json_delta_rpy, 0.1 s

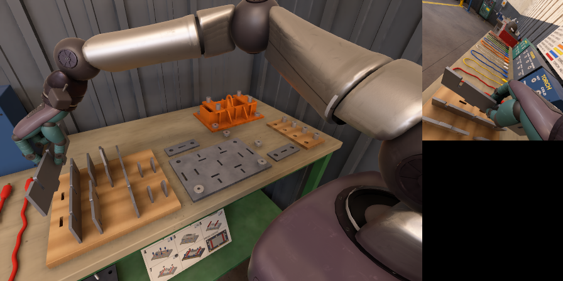R 531 414 146, 0 2 -100, 11 99 2, 1, tips 15 39 124, 24 55 125, 6 55 125, -10 42 56, -22 42 51. Base. Camera 60 273 434, 71 -42 -56, -50 -87 1

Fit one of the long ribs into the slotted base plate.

{"arm": {"position": {"x": 0.1, "y": -12.8, "z": 3.6}, "rotation": {"roll": 0.3, "pitch": 0.0, "yaw": -2.6}, "grip": 0.00}}
